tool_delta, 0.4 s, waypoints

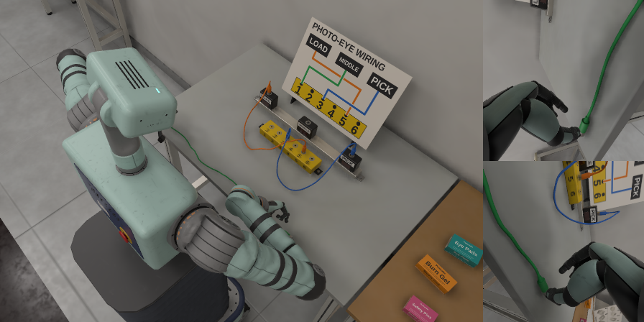R 128 1165 550, 37 84 -41, 73 1 68, 18, tips 13 17 104, 13 60 106, 6 36 62. L -289 1166 996, -40 81 42, -73 0 -69, 17, tips 13 -18 104, 13 -60 105, 6 -36 62. Base. Camera 1212, 0 83 56, 100 0 0

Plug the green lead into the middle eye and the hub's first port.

R501502545497501498499t500499500i500500500m500500500 L498499546500500500501t500500500i500500500m500500500 B500500500
